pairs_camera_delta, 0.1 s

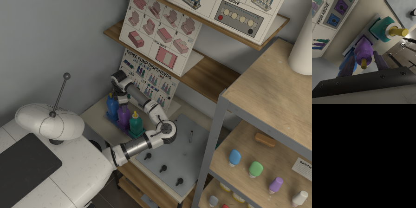R -180 13 1594, 0 63 78, 25 75 -61, 54. Base. Camera 1423, -1 -63 -78

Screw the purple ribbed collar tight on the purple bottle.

rotation rx=-0.2 ry=-16.7 rz=-20.6
